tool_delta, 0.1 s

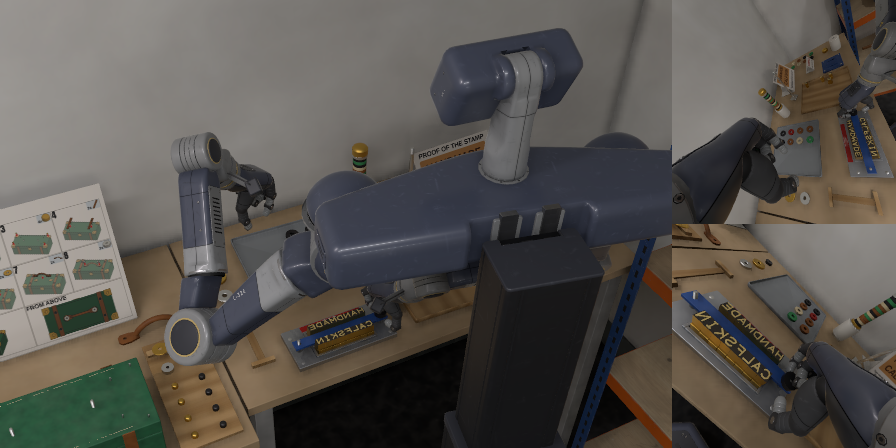R 101 1318 1193, -1 100 0, -58 0 81, 22, tips 17 22 106, 17 74 108, 6 44 74, -10 40 66, -22 39 60. L -146 1041 1201, 0 100 0, -62 0 -78, 21, tips 15 -22 124, 15 -72 126, 7 -44 74, -10 -41 66, -21 -40 60. Base. Camera 2147, 0 66 75, 100 0 0

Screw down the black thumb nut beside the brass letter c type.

R488499500500500500499t499500500i500498500m500500500r500500501l500500500 L501499500500500500499t500500500i500500500m500500499r500500499l499500500 B500500500
